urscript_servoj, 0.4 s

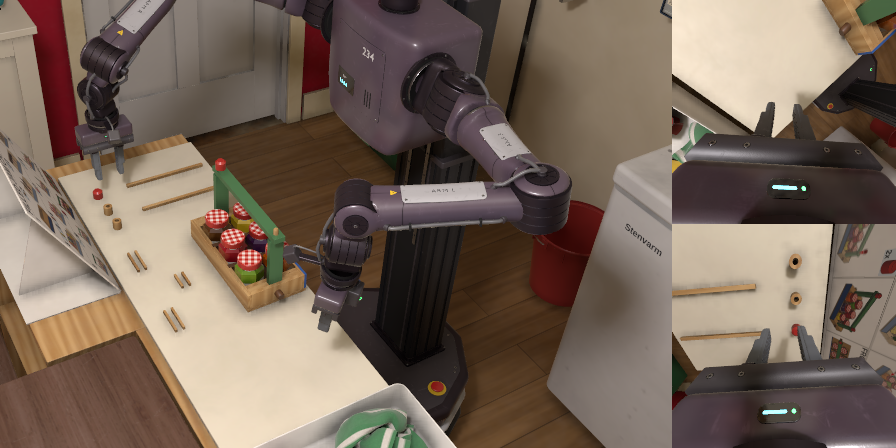R joints 105 39 -128 77 -65 18 -142, 561 -306 99, -1 0 -100, 100 0 -1, 38. L joints 108 81 -114 116 -77 8 -105, 393 333 139, 1 -18 -98, -76 -64 11, 26. Torso joints 690. Base. Camera 1029 1237 1280, -44 -63 -64, -85 53 7
servoj([1.8360, 0.6860, -2.2355, 1.3456, -1.1306, 0.3118, -2.4868]) # right
rq_move(167) # right
servoj([1.8859, 1.4087, -1.9861, 2.0205, -1.3470, 0.1401, -1.8302]) # left
rq_move(196) # left
set_torso([0.690])
set_base([0.000, 0.000, 0.0000])

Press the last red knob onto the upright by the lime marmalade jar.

servoj([1.7326, 0.6290, -2.2663, 1.1453, -1.0567, 0.3573, -2.5818]) # right
servoj([1.8863, 1.4102, -1.9859, 2.0219, -1.3472, 0.1399, -1.8303]) # left
